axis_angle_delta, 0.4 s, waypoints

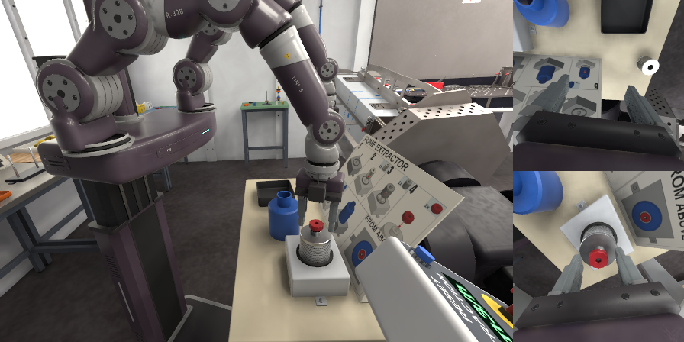R 491 -55 1006, -1 -1 -100, 100 -5 -1, 56. L 466 269 1095, 0 0 -100, -20 98 0, 94. Base. Camera 523 -534 1348, -31 86 -41, 95 32 -4

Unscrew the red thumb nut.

right position: -0.1 0.1 -0.7; rotation: -0.27 -0.72 0.64 0.3
left position: 0.0 0.0 0.0
base: 0.0 0.0 0.0
